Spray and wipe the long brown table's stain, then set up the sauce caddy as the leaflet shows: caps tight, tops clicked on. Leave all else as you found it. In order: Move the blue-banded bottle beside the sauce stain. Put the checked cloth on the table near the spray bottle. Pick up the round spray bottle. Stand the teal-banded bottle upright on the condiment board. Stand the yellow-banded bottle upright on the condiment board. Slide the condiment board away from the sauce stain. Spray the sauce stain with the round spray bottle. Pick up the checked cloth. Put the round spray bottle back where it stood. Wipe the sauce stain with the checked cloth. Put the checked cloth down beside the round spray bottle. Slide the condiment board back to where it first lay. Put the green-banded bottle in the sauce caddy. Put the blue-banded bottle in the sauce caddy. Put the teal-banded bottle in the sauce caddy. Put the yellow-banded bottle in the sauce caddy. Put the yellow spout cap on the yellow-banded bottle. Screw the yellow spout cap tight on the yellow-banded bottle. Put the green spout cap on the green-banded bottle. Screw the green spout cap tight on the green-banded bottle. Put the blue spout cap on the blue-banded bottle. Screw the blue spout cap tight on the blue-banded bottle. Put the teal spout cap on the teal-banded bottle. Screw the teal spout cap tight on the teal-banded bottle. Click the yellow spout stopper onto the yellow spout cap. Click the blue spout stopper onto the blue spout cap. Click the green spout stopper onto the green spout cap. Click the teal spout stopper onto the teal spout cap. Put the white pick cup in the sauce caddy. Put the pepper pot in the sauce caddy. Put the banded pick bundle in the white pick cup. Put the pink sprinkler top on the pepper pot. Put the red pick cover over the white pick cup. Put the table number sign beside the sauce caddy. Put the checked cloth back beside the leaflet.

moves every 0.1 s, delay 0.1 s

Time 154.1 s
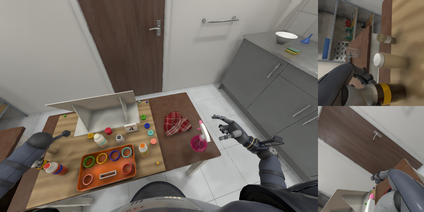C550 R571622324400494506506501600096t515488623i523606624m506607625r490540566l479539560e587625224 L350651291474584453588501452037t515481624i523429625m506429625r490457556l478458551e374596223

R492457495503496498500 Lt501502500i500498500m500498500
R484464488506492496500t500506501i500494501m500496500 Lt501503500i500496500m500497500
R473485480510487493500t500505501m500495500e504496498 Lt501503500i500496500m500496500
R464505473514483490500t500506501i501495500m500495500e498499497 L501499501t500510500i500488500m500488500r500501502l500502504
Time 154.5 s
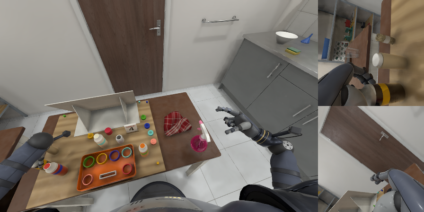C550 R568604321400498500500496600096t515490624i523603625m506604625r490540566l479539560e592622222 L351651291474584453588500452043t515484624i524426625m506427625r490457556l478458551e375596222

R460517470515482489500i501495500m500495500 L504488506t500511500i500486500m500485500r500502507l500501503
R460519470515481488500t500507500i500495500m500492500 L506475511r500501504l501502506
R460519470515481488500t500508500i500495500m500495500 L507468514l501501504
R460519470515481488500i500492500m500492500 L507467513r500500502l501501504
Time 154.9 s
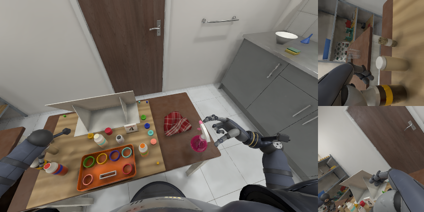C550 R552610308404516476473478594083t515498626i524595625m506597625r490540566l479539560e591622221 L352647293474584453588501452068t515495625i524412625m506412625r490459561l478460555e374596224

R459520470515481488500t500506499i500495500m500495500 L505463508
R459519471516480487500t500509499i500492500m500492500 L502460501t500495500i500504500m500504500r500501505l500500502
R459519474516480487500t500509500i500495500m500494500 L504468488503499498500t500493500m500503500r500501503l500500501
R460519477516480487500i500492500m500492500 L509482476507498496500t500497500i500504500m500503500
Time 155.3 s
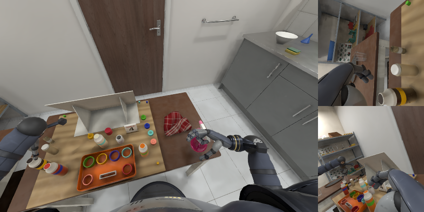C550 R535619294419540457443466575066t515507625i524587625m506589625r490540566l479539560e589623220 L354631296474584453588501452069t515495624i524412625m506411625r490459564l479461559e372593228

R462520479516480487500t500504500i500495500m500489500 L512504467509497496500t499496500i500506500m500505500
R463520481516481487500t500507500i500492500m500492500 L514522462510496495500t499492500i500510500m500509500
R463520484516481487500t500510500i500490500m500493500e493509522 L514531460511496495500t500498500i500501500m500501500
R463520486516481488500t500510500m500492500 L514532460511496495500t501490499i500504500m500504499r500500498l500500498
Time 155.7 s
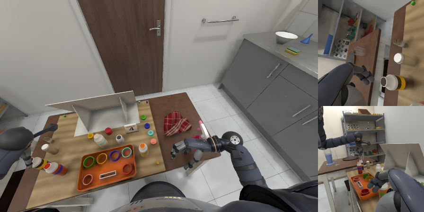C550 R521628285440561449421465550050t515514625i524580625m506578625r490540566l479539560e589625227 L358629286480590462589501455058t515490625i524418625m506416625r490460566l479461559e376594211

R464520487516481488500m500493500 L514532460511496495500t500495500i500506500m500507500r500500501l501500500
R465520488516480487500t500503499i500497499m500496499r500500499l500501499 L515533460511496495500t500489500i500512500m500512500r500500501e545501444
R465520490516480487500t500502500i500497500m500497500r500501500l500501500 L515532459511496496500t500490500i500512500m500512500l500500501e547493447
R464521490516481488500t500503500i500496500m500495500 L514532460511497496500t500490500i500512500m500512500e557496452
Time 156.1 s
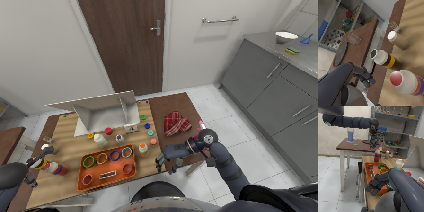C550 R505638279472584453404475512030t515525624i524570625m506569625r490540566l478539560e584629239 L366645268490597479592501461038t515480624i524427625m506426625r490460566l479461559e394598187

R464524489516482488500t500503500i500496500r500500501 L514532461511497495500t500490500i500512500m500512500e573506460
R467527489515482489500t500504500i500495500m500495500 L514532463511497495500t500497500i500505500m500505500e579509471
R477533492511487492500t500504500i500496500m500495500 L512530470509497497500t500497500i500505500m500505500e561503482
R487537496507492495500t500504500i500496500m500495500 L509528478506498498500t500496500i500505500m500505500e536498490
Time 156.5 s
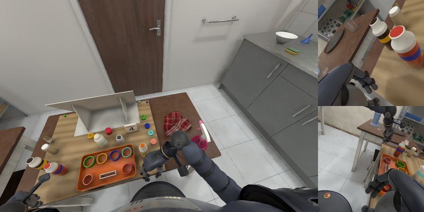C550 R491649275500595470402493481022t515528624i524565625m506564625r490540566l478540560e572632252 L372659252498600494594500466013t515468624i524441625m506440625r490460566l478461560e422599170

R494537498t500504500i500495500m500495500 L505526489
R498533499t500504500m500495500 L502522496t500495500i500506500m500506500
R500528500t500504500i500495500m500495500 L500513500t500495500m500505500
R501523500t500504500i500495500m500495500 Lt500495500m500504500
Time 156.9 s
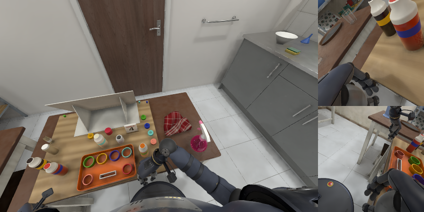C550 R487664273506597476404500473011t515533624i524560625m506558625r490540566l478540560e571632251 L374670246500600500594500467004t515464625i524446626m506445626r490460566l478461560e433599168

R501513500t500504500i500495500m500495500 Lt500495500
R500505500t500504500i500495500m500496500 Lt500497499i499502499m500502499
Rt499505500i500495500 Lt501489496i498506498m499506497r500500498l501499499
Rt499505500 Lt502480491i497511495m499510494r500500497l501500497
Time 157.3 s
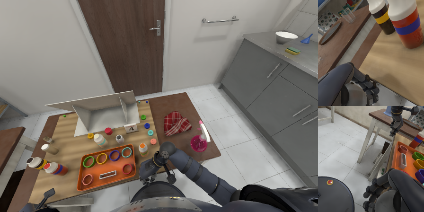C550 R487671274506597476404499473000t516538624i524554626m506551626r490540566l478540560e571632250 L374671246500600500594500467000t515460625i524449626m506449626r490460566l478461560e433600168

R500499501t500501500i500499500 L500500501t503473487i496514494m499513493r500500497l501500497
R499499505t501506498i499496499m500497498r500500499l501500499 L499500505r500500497l501500497
R498499509t501510496i498495498m500495497r500500497l501500497 L498500509i497513494r500500497l501500497
R497499512i498494498 L497500512r500500497
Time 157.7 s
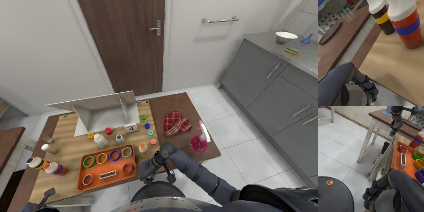C550 R487671274506597476404499474000t515541624i524551626m506551625r490540566l479540560e571632251 L374671247500600500595500467000t514456623i520449626m504453624r490460563l479461556e433601169

R497499513r500500497l500500497 L496500513r500500497l500500498
R497500514r500500497l500500498 L496499515501500500500r500499497l500500498
R495500519i499496498r500500497l500500498e495499517 L496499520m501508495l500499498
R493500526r500500497l500501498e496496526 L495500526t504486492r500499498
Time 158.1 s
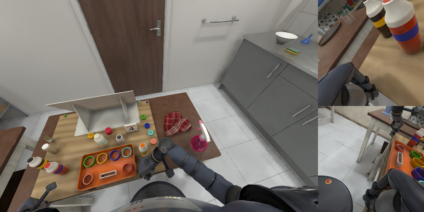C550 R486671279506597476404499473000t515546622i523548625m507549624r490540562l479540556e569632255 L373671252500600500595500468000t514447620i521458622m504457622r490460559l479461553e430604173

R493499530r500500497l500501498e495495528 L494500529t504487493i499507497m500505497l500499499
R493499530l500501498e495494529 L494500530r499499499l500499499
R492500529r500501498l500501498e495493529 L494500529m500504498
R492500529r500501498l500501498e493493526 L494500529r500499499l500499499
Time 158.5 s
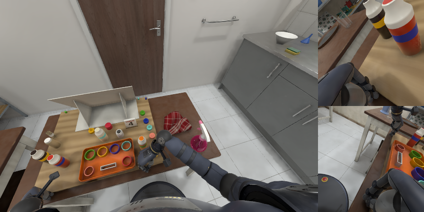C550 R484671289506597475404499473000t515546622i524550625m507549625r490540559l479541553e567630265 L370671261500600500595500468000t513447619i520458622m505460620r490459557l479460552e425610179

R492499530 L493500529i499506497m500502499r500499499
R493499530r499501499 L493500530i500505497r500499499e485512523
R493500530l500500499 L494500530e485511523
R492500529r500501499 L494499530r500499500
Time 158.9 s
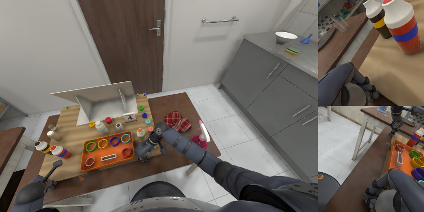C550 R481671298506597475404499473000t516546622i524551625m507549625r490541557l478542551e563628275 L368671270500600500595500468000t513447619i521458622m505460620r490458556l479459551e420616188

R493499529r500502499 L494499529i498504498
R493499529 L494499529i498503498
R493500529 L494499529
R493500528 L494500527i499504498
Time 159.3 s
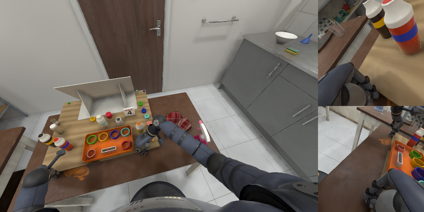C550 R478671310506597475404499473000t516546622i524551625m507550625r490543556l478542551e558625282 L365671283500600500595500468000t513446619i521458622m505460620r490457556l479459551e415620198

R493500525 L494500525i499506498m500503499
R495500521 L495500521
R496499518 L496500518
R496500516 L497500516i499506497
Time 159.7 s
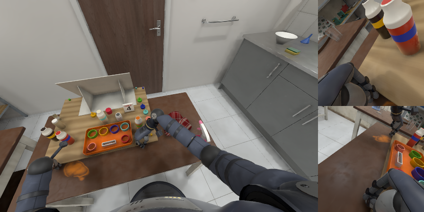C550 R476671320506597475404499473000t516546622i524551625m507550625r490543556l478542551e553622288 L363671292500600500595500468000t513446619i520459622m505461619r490457556l479459551e412623207

R496500515 L497500514
L498499510
R499499506 L500499506
hold
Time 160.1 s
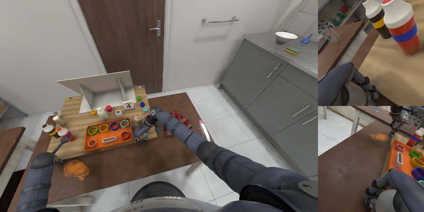C550 R475671324506597475404499473000t516547622i524550625m506549624r490543556l478542551e550620291 L362671296500600500595500468000t514446619i521459622m505461619r490457556l479459551e411624211

hold
R498500508 L499500507e495499505
R497500514 L498500512
R496500517 L498500515t504490494i500501499m500499500
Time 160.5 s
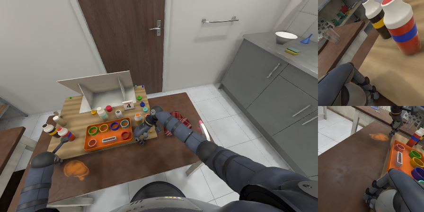C550 R475671325506597475404499473000t516547622i524550625m507549625r490543556l478542551e549619292 L362671297500600500595500468000t514446619i520461621m505462619r490457556l479459551e410624212

R495500519 L497503515t504490495i499503499m500501500
R495500518 L496502515
R495500517501500500500 L496502514t504492496i499502499
R497500512e496492509 L497502514t502503502i501495502m501493503l500500501
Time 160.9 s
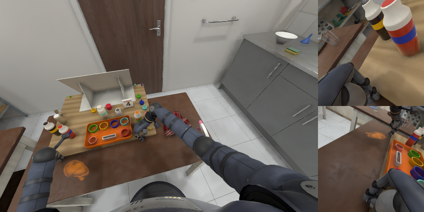C550 R473671330506597475404499473000t515548622i523549625m506549624r490544556l478542551e545616296 L360671301500600500595500468000t514442617i521461621m505463619r490457556l479459551e408624216

L497502513t502504502r500501502l500500502
Lt502502501l500501502
Lt504490495i499504498m500502500
L500503505l500500499
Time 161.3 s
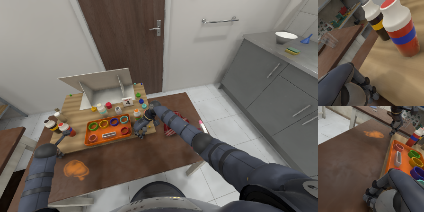C550 R472670333506597476404499473000t515548622i523549625m506548624r490544556l478542551e544614298 L359670305499600500595500468000t514443618i521461621m505461618r490457557l479459552e407625219

Lr500500499
R499499502t500500501i499497499m500499499 L499502503i500505498r500499498
R501492496t500502499i498495498m499497499 L500499499l500499499
R502481491 L501496496t505492496i501501499m500498501
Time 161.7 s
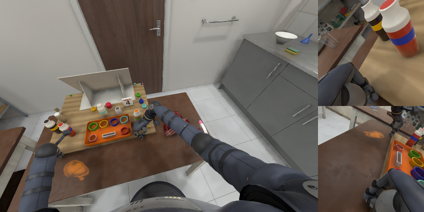C550 R472670333506597476404499473000t516548622i524551626m506549624r490544556l478542551e544614298 L359670305499600500595501468000t512443618i519461621m505463619r490457557l478459552e407625220

R504467494499501500500t500499500i499497499m500500499r500499502l500499501 L503492494t504497499i500500499m500496501
R504454499t500494501i500501499m501505500r500498506l501499503 L503489490t503499500i500500499m500496502r500501501l500500501
R505448502498502501500t500484503i501510500m501512501r500496507l501498507 L500478490500501500500t502505502i501497501m500494503r500502502l501501502
R506447502497503501500t499489503i500505500m500508502r500498507l500499505 L496468491500503500500t502514505i502491503m501489505r500501504l500501503
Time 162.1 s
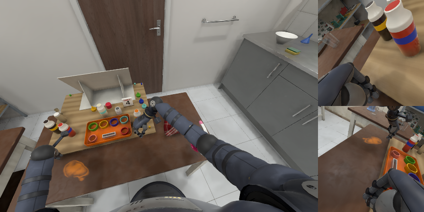C550 R474657330505597476403499474000t516548622i524552626m506549624r490542558l478541552e550615297 L361667301500600500595500467000t514441617i521458622m505461619r490457556l478458551e408624215

R513450501495505502500t499483503i500510501m500513502r500499505e522488514 L490464486500507500500t501526507i503480504m500480506r500502507l501503505
R520453499493508503500t500495500i499504500m500504500r500500502l500500502e536485515 L486465479500510499500t501521507i503487503m501484506r500501504l500502506
R530458496489512505500t500489500i499511500m500511500r500500501e542493504 L483465475500512499500t501525507i503481504m501478507
R536463493486516507500t500498500i499502500m500502500r500500501 L483465474500512500500t500524508i502486505m501483508r500500502
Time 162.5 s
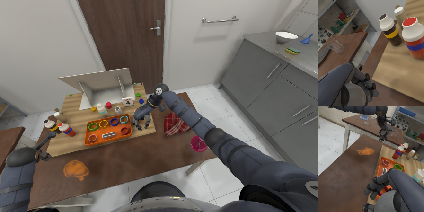C550 R479635330500595470402495482015t515532624i524562626m506562625r490540565l478540557e560610302 L357653295500600500591500459000t515442617i522456620m505458617r490459563l479461557e403618208

R542470491484518508500t500491500i500508500m500509500l500500501 L482465473500512500500t501526507i502478505m501476508l500500501
R545475491483519508500t500497500i500502500m500502500 L483468475500512500500t500540508i502474505m501466509r500500502
R546479490483519508500t500489500i500510500m500510500 L489480484500508500500t500543509i504463506m501461509r500500502
R546481489483520508500t500498500i500502500m500502500l501500501 Lt498551510i503463507m501457510
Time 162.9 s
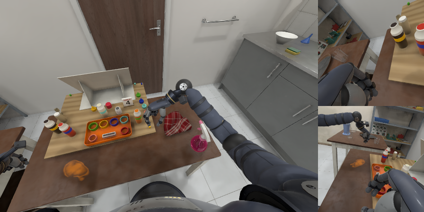C550 R495621327480586453402483510030t515524624i524569626m506570625r490540566l478539559e577613295 L350639284500600500582500443000t515442615i521455618m505456615r490460565l478461559e397609196

R546481490483520508500t500491500i500509500m500509500 Li503462509
R547482490483520508500t500498500i500502500m500502500 Li503463508m501461512
R547483489483519509500t500490500i500510500m500510500 Li504465509
R547485490483519509500t500498500i500502500m500502500 Li503464509
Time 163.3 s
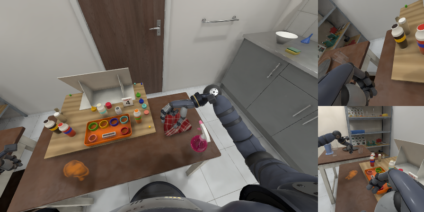C550 R514611322455569444412478542045t515517624i524577626m506577626r490540566l479539560e595615278 L348637283500600500581500441000t515442614i521454617m505450613r490460566l478461559e397607195

R548489493483520508500t500491500i500509500m500509500
R549494496483520508500t500497500i500502500m500502500
R550502500483519509500t500490500i500510500m500510500
R552509504484519509500t500496500i500503500m500503500
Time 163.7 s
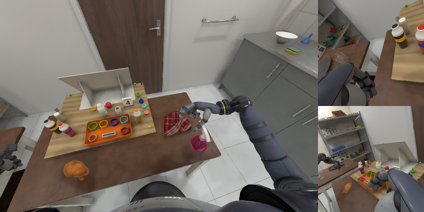C550 R533605319431549446432482571059t515510625i524584626m506584626r490540566l479539560e608613258 L348637283500600501581500441000t515442614i521454617m505450613r490460566l478461559e397607195

R551516508484518508500t500489499i500510499m500510499
R550521511485517507500t500495499i500505499m500504499
R549524513486517507500t500490500i500510500m500510500
R547526513486516507500t500497500i500503500m500503500
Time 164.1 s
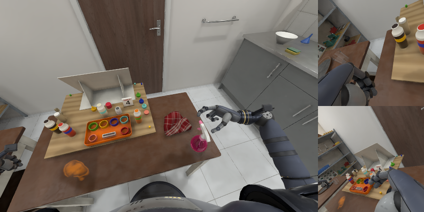C550 R554610322414528458455493589078t515501624i524593625m506593625r490540566l479539560e611612243 L348637283500600501581500441000t515442614i521454617m505450613r490460566l478461559e397608195

R544528512487515506500t500493500i500505500m500508500
R538531510488514505500i500504500m500505500
R523536506492510504500t500495500i500505500m500505500
R508540503495506502500
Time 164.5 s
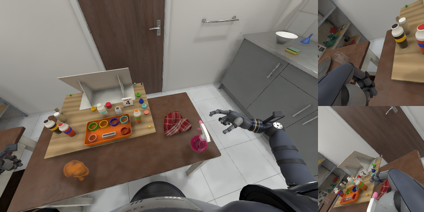C550 R572621328404513475476508597093t515492624i524601626m506601625r490540566l479539560e610612238 L348637283500600501581500441000t515442614i521454617m505450613r490460566l478461559e397608195

R496541500i500501500
R491537499
R493522499500500500500
hold
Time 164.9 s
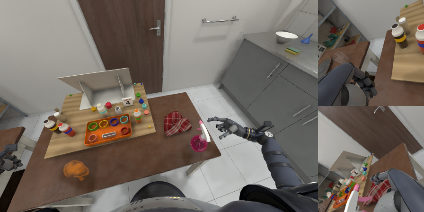C550 R573637328403510480481512597096t515491624i524603625m506603625r490540566l479539560e605617239 L348637283500600500581500441000t515442614i521454617m505450613r490460566l478461559e397608195

R500501499
hold
R500500500
hold
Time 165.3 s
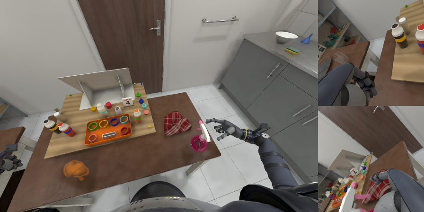C550 R572639328403510480481512597096t515491624i524603625m506603625r490540566l479539560e604618239 L348637283500600500581500441000t515442614i521454617m505450613r490460566l478461559e397608195

hold
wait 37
R489502496500501500500
R478505493t500502501i500499500
R475505493i500498500m500498500
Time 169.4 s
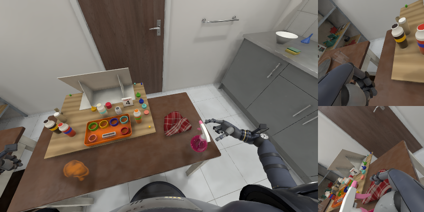C550 R569640327402510481482512598096t515491624i524603625m506603625r490540566l479539560e603618238 L348637283500600500581500441000t515442614i521454617m505450613r490460566l478461559e397608195

R478503495t500503500i500496500m500497500
R479503496t500504501i500499500m500498500r500500499
R481502496t500501500i500499500m500498500r500501500
R488501497
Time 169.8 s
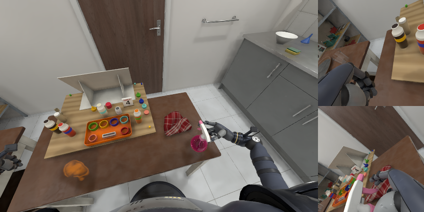C550 R561641325402510481482512598091t515494625i524600625m506600625r490540566l479539560e599620234 L348637283500600500581500441000t515442614i521454617m505450613r490460566l478461559e397608195

hold
hold
Rt500503500i500496500m500496500
Rt500504500i500495500m500495500
Rt500504500i500495500m500495500
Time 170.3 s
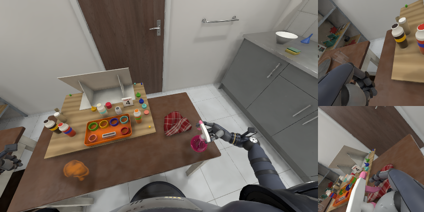C550 R558641324402510481482512598088t515495625i524598625m506598625r490541566l479540560e598621233 L348637283500600500581500441000t515442614i521454617m505450613r490460566l478461559e397608195

Rt500504500i500495500m500495500
Rt500504500i500495500m500495500
Rt500504500i500495500m500501500
Rt500503500i500495500m500502500
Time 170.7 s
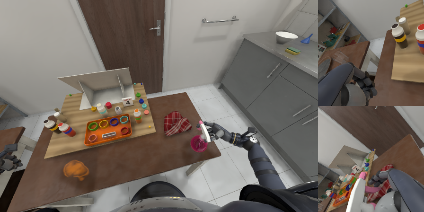C550 R558641324402510481482512598076t515501625i524591625m506593625r490541566l479540560e598621233 L348637283500600500581500441000t515442614i521454617m505450613r490460566l478461559e397608195

Rt500503500i500495500
Rt500503500i500495500
Rt500503500i500495500
Rt500503500i500495500
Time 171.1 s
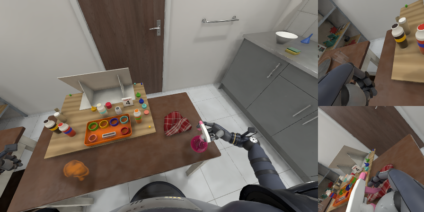C550 R558641324402510481482512598070t515505625i524585625m506594625r490541566l479540560e598621233 L348637283500600500581500441000t515442614i521454617m505450613r490460566l478461559e397608195

Rt500503500i500495500
Rt500503500i500499500
Rt500503500i500501500
Rt500502500i500498500m500498500r500500499
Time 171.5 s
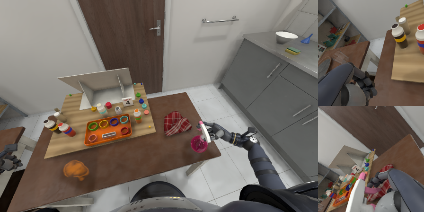C550 R558641324402510481482512598065t515507625i524581625m506594625r490541566l479540560e598621233 L348637283500600500581500441000t515442614i521454617m505450613r490460566l478461559e397608195

Rt500506500i499494500m500495500r500500497l500500498
Rt500508500i499493500m500495500
Rr500500497l501500497
Rt501509499i499493499m500496500r500500497
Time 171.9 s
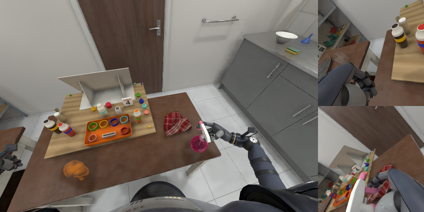C550 R558641324402510481482512598062t515509625i524580626m506591625r490541564l479540558e598621233 L348637283500600500581500441000t515442614i521454617m505450613r490460566l478461559e397608195

Rr500500497l501500498
Rt501510499i499492499m500496500r500500497l500500498
Rt500510500r500500497l500500498
hold
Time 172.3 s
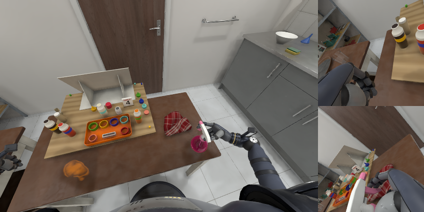C550 R558641324402510481482512598060t515509624i524580625m506590625r490540561l479540555e598621233 L348637283500600500581500441000t515442614i521454617m505450613r490460566l478461559e397608195

Rr500501497l500501498
hold
hold
Ri500493499r499501499l500501498
hold
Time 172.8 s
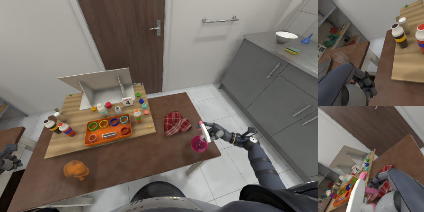C550 R558641324402510481482512598060t515509625i524579625m507589625r490542557l478541552e598621233 L348637283500600500581500441000t515442614i521454617m505450613r490460566l478461559e397608195

hold
Rr500501499
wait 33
R500488500 Lt501531510i502482507m501480513
R498476499 Lt500535510i503475507m501472512
R490472496499498499500t503510499i499492499m500496499r500501500 Lt499544510i504463508m501467512
